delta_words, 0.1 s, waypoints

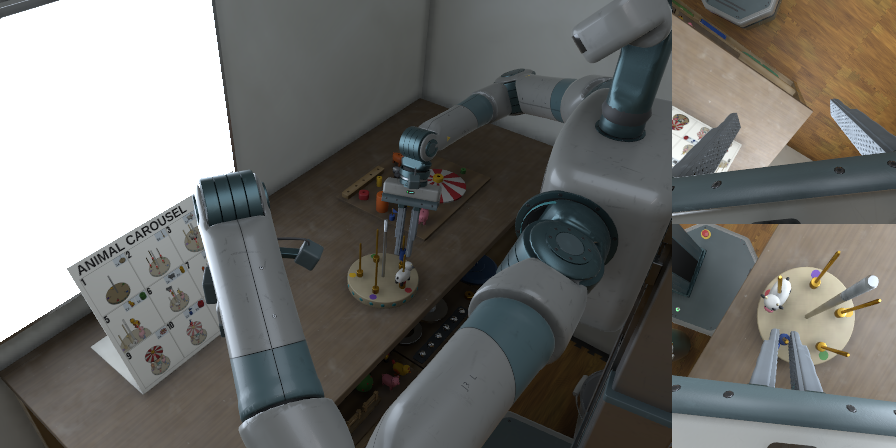R 154 979 1092, -10 94 -32, -95 0 30, 15. L -117 664 526, 0 100 0, 6 0 -100, 128. Base. Camera 1818, 0 63 77, 100 1 0

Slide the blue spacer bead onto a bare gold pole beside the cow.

R down 17 close 7 L right 0 cw 1 B500500500
